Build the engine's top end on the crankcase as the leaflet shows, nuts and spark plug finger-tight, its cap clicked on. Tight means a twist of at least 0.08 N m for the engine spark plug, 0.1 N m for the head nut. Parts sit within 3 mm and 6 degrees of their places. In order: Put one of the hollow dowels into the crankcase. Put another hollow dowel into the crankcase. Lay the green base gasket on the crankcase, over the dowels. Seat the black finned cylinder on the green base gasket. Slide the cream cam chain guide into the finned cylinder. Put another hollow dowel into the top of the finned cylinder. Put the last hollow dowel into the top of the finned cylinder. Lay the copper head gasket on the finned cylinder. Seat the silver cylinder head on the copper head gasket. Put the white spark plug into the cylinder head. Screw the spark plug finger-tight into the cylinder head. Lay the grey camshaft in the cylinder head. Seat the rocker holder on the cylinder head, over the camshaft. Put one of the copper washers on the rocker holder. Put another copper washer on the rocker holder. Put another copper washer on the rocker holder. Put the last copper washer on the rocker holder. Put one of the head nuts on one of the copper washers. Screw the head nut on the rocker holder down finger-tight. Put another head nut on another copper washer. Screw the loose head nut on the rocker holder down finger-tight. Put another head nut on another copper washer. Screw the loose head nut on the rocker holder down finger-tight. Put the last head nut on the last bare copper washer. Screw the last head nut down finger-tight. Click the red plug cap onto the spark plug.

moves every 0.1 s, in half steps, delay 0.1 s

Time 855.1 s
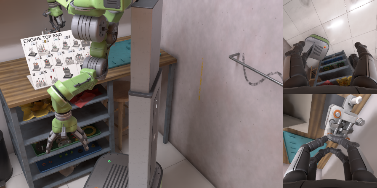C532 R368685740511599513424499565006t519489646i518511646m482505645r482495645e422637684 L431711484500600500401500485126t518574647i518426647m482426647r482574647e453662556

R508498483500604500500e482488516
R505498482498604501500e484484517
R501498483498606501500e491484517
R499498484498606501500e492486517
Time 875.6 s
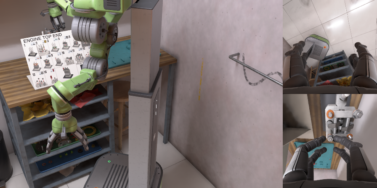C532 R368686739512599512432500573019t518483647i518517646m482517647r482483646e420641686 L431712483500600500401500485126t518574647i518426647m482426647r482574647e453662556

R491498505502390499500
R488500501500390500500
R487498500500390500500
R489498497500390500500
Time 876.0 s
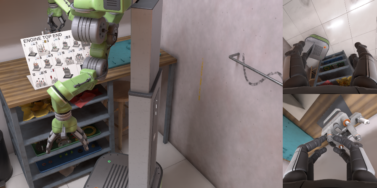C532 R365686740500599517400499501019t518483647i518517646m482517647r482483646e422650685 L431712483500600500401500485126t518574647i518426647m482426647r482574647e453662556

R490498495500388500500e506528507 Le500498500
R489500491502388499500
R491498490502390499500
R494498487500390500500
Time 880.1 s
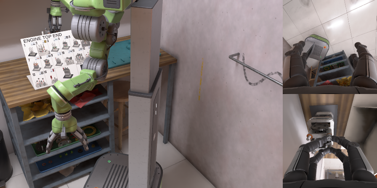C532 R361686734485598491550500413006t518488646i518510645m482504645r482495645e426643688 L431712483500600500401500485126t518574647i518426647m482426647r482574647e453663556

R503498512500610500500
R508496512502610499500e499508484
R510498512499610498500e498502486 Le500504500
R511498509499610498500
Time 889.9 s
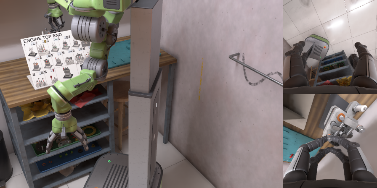C532 R367686740508598515414499552006t518488645i518510645m482505646r482496646e423637683 L431712483500600500401500485126t518574647i518426647m482426647r482574647e453663556

R513498486498610499500e482482518
R510498485498610499500e485484519
R508498483498610501500e487486519
R505498482500610500500e492488517
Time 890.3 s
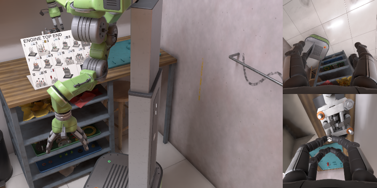C532 R369686737517599504478500598006t518488645i518510645m482505646r482496646e419634687 L431712484500600500401500485126t518574647i518426647m482426647r482574647e453663556

R501498481500610500500e494488516
R499498482498610501500e498490515
R495498485498610501500e504490513
R496498487498586501500e505492509
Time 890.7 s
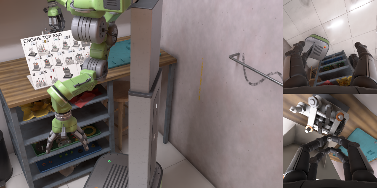C532 R368686734514599491556500583006t518488645i518510645m482505646r482496646e419632690 L431712484500600500401500485126t518574647i518426647m482426647r482574647e453663556

R498498492500542500500
R501498496500512500500
hold
hold
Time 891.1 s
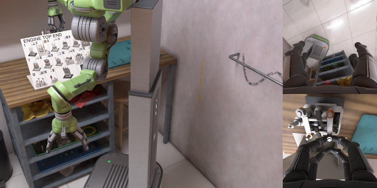C532 R368686733511598487577500563006t518488645i518510645m482505646r482496646e419631691 L431712483500600500401500485126t518574647i518426647m482426647r482574647e453663556

Rt500514493i499480490m500478488r500522487
Rt500499500i500499500m500499500r500501500
Ri500501500m500501500r500499500
Rt500499500i500501500m500501500r500499500
Rt500499499i500501499m500501499r500499499
Rt500498499i500502499m500502499r500498499
Rt500495500i500505500m500508499r500492499
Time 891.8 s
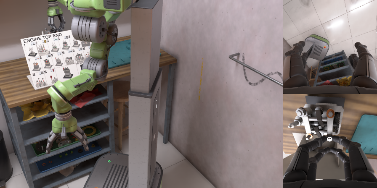C532 R368686733511598487577500564012t518485645i518513645m482508646r482493646e419631691 L431712483500600500401500485126t518574647i518426647m482426647r482574647e453663556

Rt500495501i500506501m500509500r500490500
Rt500498502i500504502
Rt500501501i500501501m500504501
R504498501500474500500
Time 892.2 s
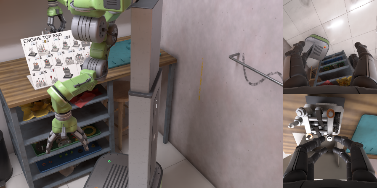C532 R368686733511598487577500564022t518481646i518519646m482516646r482484646e419631691 L431712483500600500401500485126t518574647i518426647m482426647r482574647e453663556

R507498504500430500500
R509498508501398502500i500499500
R507498510500388500500
R505498511502386499500e496528487
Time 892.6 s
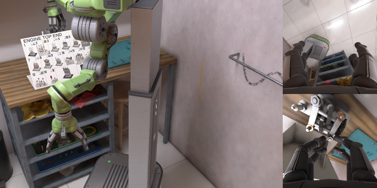C532 R369686735516599494533500594019t518483647i518518647m482517647r482483646e418634690 L431712483500600500401500485126t518574647i518426647m482426647r482574647e453663556

R501498512502386499500e502520485
R499498511500386500500e508518483
R493498510500384500500e508530485 Le500498500
R485498506499384502500i500497499
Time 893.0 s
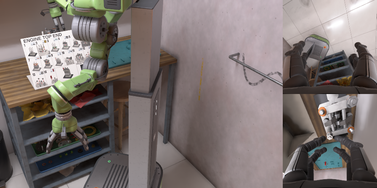C532 R370686739516598508453500588022t518483647i518520648m482517647r482483646e419639687 L431711484500600500401500485126t518574647i518426647m482426647r482574647e453663556

R477498500499384502500i500496499
R471500492499382502500
R482500495502384499500i500499499
R489498497500386500500i500501500
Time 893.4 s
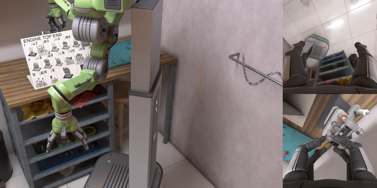C532 R366686740505599516406500533018t518483647i518516646m482517647r482483646e421648685 L431711484500600500401500485126t518574647i518426647m482426647r482574647e453663556

R492498500500386500500
R493498498500384500500
R492500494500384500500
R490500488500384500500
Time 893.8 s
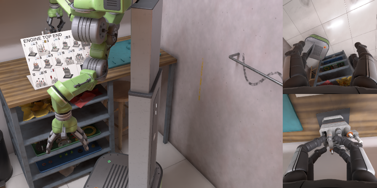C532 R363686739490598514418500443018t518483647i518517646m482517647r482483646e424654685 L431712483500600500401500485126t518574647i518426647m482426647r482574647e453663556

R492498486500386500500
R494496487500412500500
R498496494501456502500
hold
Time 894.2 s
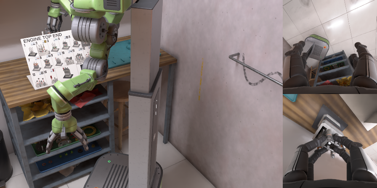C532 R361686737483598504474500403018t518483647i518517646m482517647r482483646e425655687 L431712483500600500401500485126t518574647i518426647m482426647r482574647e453663556

R504500499500498500500
R503498497
hold
hold
Rt500505500i500496500m500495500r500504500
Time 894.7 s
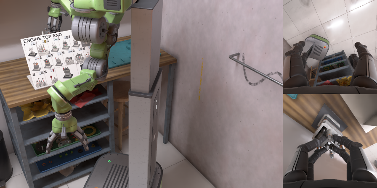C532 R361686737483598504477500403018t518483647i518517646m482517647r482483646e425656688 L431712483500600500401500485126t518574647i518426647m482426647r482574647e453663556

hold
Rt500505500i500496500m500495500r500504500
Rt500499500i500496500m500495500r500504500
Ri500501500m500495500r500504500
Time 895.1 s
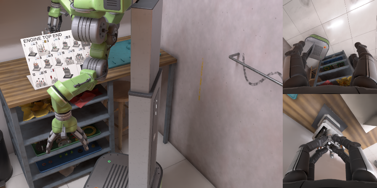C532 R361686737483598504477500403012t518486647i518514647m482513647r482487646e425656688 L431712483500600500401500485126t518574647i518426647m482426647r482574647e453663556

Rm500495500r500504500
Ri500501500m500494500r500504501
Rr500504500
Rr500505500
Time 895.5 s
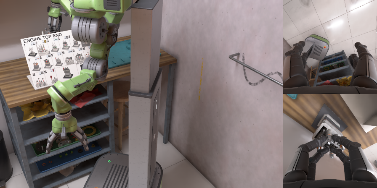C532 R361686737483598504477500403015t518484647i518515647m482507647r482491647e425656688 L431712483500600500401500485126t518574647i518426647m482426647r482574647e453663556

Rt500507498i500491497m500491496r500509496
Rt500519492i500475488m500476486r500524487
Rt500528485i500463477m500463473r500536474
R502498499500514500500t500529483i500462474m500461470r500538471
R501496504500540500500
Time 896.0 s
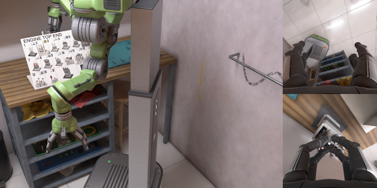C532 R361687737483598504477500403008t518487646i518511645m482504646r482494646e425656688 L431712483500600500401500485126t518574647i518426647m482426647r482574647e453663556

R500496506500558500500t500525485i500462475
R500496506501564502500
R502496506502564501500t499524486
R502496508502564499500
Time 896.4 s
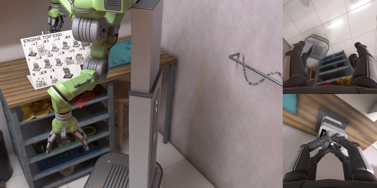C532 R362687738485599509444499417004t520490645i518510645m482504646r482494646e425655686 L431712483500600500401500485126t518574647i518426647m482426647r482574647e453663556

R504496507500564500500
R504496507500566500500
R506496507502566499500
R508496506502566499500
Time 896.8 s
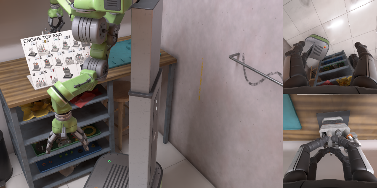C532 R363687739492599514413500451004t519490645i518510645m482504646r482494646e424653685 L431712483500600500401500485126t518574647i518426647m482426647r482574647e453663556

R508496506501564502500
R510496505501564502500
R510496505502566499500
R512496505501566498500i501462474
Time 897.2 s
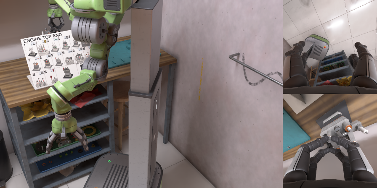C532 R365687739498599517400499495004t519490645i518510645m482504646r482494646e423650684 L431712483500600500401500485126t518574647i518426647m482426647r482574647e453663556

R511496503500566500500
R513496502500564500500
R513496502500566500500
R515496502500566500500
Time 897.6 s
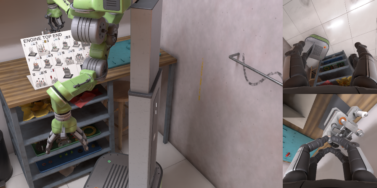C532 R366687739506599516409499541004t519490645i518510646m482504646r482494646e422645684 L431712483500600500401500485126t518574647i518426647m482426647r482574647e453663556

R513496500501552498500
R511496503501526498500i501462473
hold
hold
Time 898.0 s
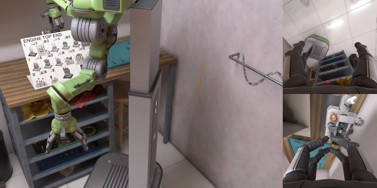C532 R367687738512598513428500569004t518490645i518510646m482504646r482494646e420640685 L431712483500600500401500485126t518574647i518426647m482426647r482574647e453663556

R511496503500520500500
R513496500499540498500
R515496500499548498500
R514496498499546498500t500523487i501462473e496480507
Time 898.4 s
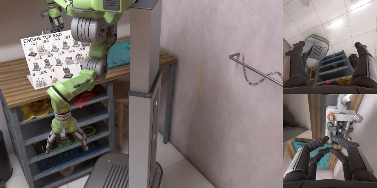C532 R367687738513599511438499579004t518491645i518510646m482504646r482494646e420638685 L431712483500600500401500485126t518574647i518426647m482426647r482574647e453663556

R515498500500530500500t500522487i500464475e496494507
R515498502499512498500e499498504
Rr500536473
hold
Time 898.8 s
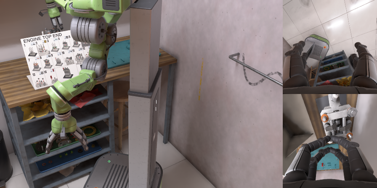C532 R367686737514599508456499590000t520495643i518510646m482503646r482495645e420636686 L431712483500600500401500485126t518574647i518426647m482426647r482574647e453663556

R515498502499504498500
R515498502499520498500e497498505
R516498499499538498500e496496509
R518498497499546498500e496496509
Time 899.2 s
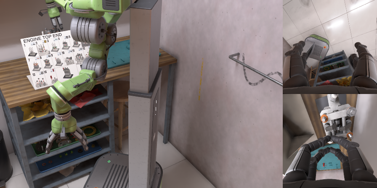C532 R367686737515599507462500592000t520495643i518510646m482503646r482495645e419635686 L431712483500600500401500485126t518574647i518426647m482426647r482574647e453663556

R520498498499544498500t498514491e498492509
R520498498499530498500t498511493e500494506
Re499498504
Rt498488508i500502501m500501501r500500502
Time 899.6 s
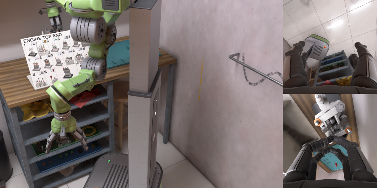C532 R367686736515599502489500599000t520503639i518510646m482503646r482495645e419634687 L431712484500600500401500485126t518574647i518426647m482426647r482574647e453663556

Rt498491508r500501502
R518500499t498485507i500502501m500508501r500494501
R514502498t497477506i500505499m500512499r500489499
R510502497t496473506m500511499
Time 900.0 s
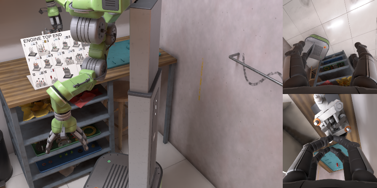C532 R367686736515599502491500600000t522502642i518514648m482507647r482493648e419634688 L431712483500600500401500485126t518574647i518426647m482426647r482574647e453663556

R509502495t496471507r500492500
R509502495t497478503
R503486497t500499500
R501480498499504498500t501508499i500501500e496492501
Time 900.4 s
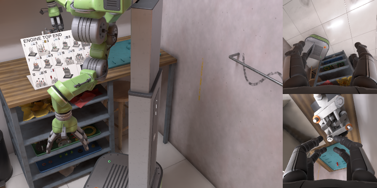C532 R369686736517599502491500600029t518473648i518517646m482518646r482483647e418633688 L432712483500600500401500485126t518574647i518426647m482426647r482574647e453663556

R501484496500522500500t501511499e497492505
R503494495500542500500e498492507
R507498494500552500500e498494509
R507498494500550500500e500498508
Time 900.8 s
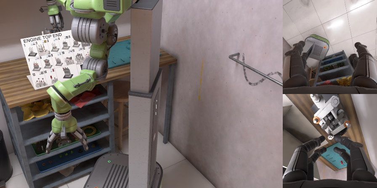C532 R368683736517599499506500600021t518481647i518518646m482518647r482482647e418632689 L431712483500600500401500485126t518574647i518426647m482426647r482574647e453663556

R505496494500532500500e499498504
R503498497500512500500
hold
hold
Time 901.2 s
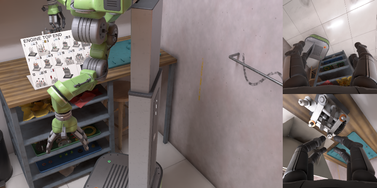C532 R369683735516599495530500595020t518482647i518518646m482518647r482482647e418631690 L431712483500600500401500485126t518574647i518426647m482426647r482574647e453663556

R501498498
hold
hold
R503498503500458500500
R505498509500416500500
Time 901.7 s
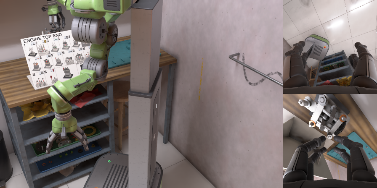C532 R369683735516598495530500595020t518482647i518518646m482518647r482482647e418631690 L431712483500600500401500485126t518574647i518426647m482426647r482574647e453663556

R503498510500398500500e504528486
R501498510500396500500e508520483
R496496509502396499500e508524485 Le500498500
R495498510502396499500
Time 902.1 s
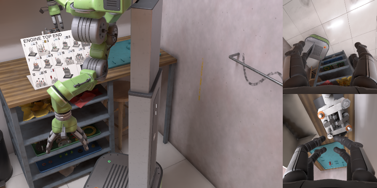C532 R369683737516599506464500593020t518482647i518518646m482518647r482482647e419637687 L431712483500600500401500485126t518574647i518426647m482426647r482574647e453663556

R492498509500396500500
R492498507500396500500
R491500505500396500500
R490500501500396500500
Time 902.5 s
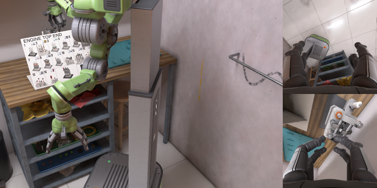C532 R367683740507598516409500542020t518482647i518518646m482518647r482482647e421645685 L431712483500600500401500485126t518574647i518426647m482426647r482574647e453663556

R489498499500398500500
R491498496500398500500
R490498495500396500500
R491498492500402500500e503522510 Le500498500
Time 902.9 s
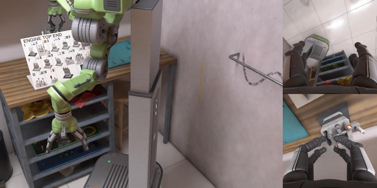C532 R364683740494599516405500469020t518482647i518518646m482518647r482482647e423652685 L431712483500600500401500485126t518574647i518426647m482426647r482574647e453663556

R496498493500438500500
R499498498
hold
hold
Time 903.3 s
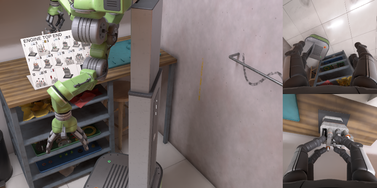C532 R362683739488599512429500429020t518482647i518518646m482518647r482482647e423655687 L431712483500600500401500485126t518574647i518426647m482426647r482574647e453662556

hold
hold
R501498498
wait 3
R501504498500498500500
R499510498
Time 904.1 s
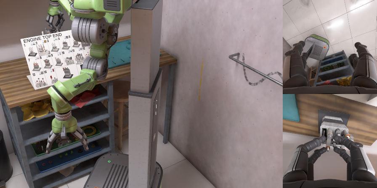C532 R362683739488599512429500429020t518482647i518518646m482518647r482482647e423654687 L431712483500600500401500485126t518574647i518426647m482426647r482574647e453662556

R499510498
R500506500
R502506499
R501506498
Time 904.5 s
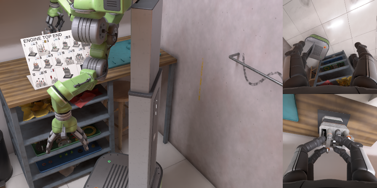C532 R362686739488599512430500429020t518482647i518518646m482518647r482482647e423656687 L431712483500600500401500485126t518574647i518426647m482426647r482574647e453662556

hold
hold
hold
R505498496502496501500
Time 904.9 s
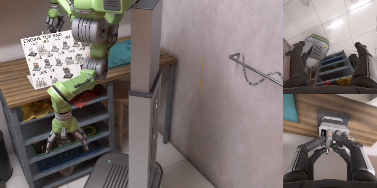C532 R362687739488599512430500429020t518482647i518518646m482518647r482482647e423656686 L431712483500600500401500485126t518574647i518426647m482426647r482574647e453662556

R505498496502494501500
R505498496500494500500
hold
hold
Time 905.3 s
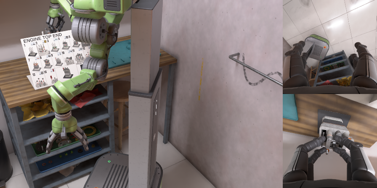C532 R362686739487598512432500426020t518482647i518518646m482518647r482482647e424657686 L431712483500600500401500485126t518574647i518426647m482426647r482574647e453662556

hold
R499498498
hold
hold
R502498499
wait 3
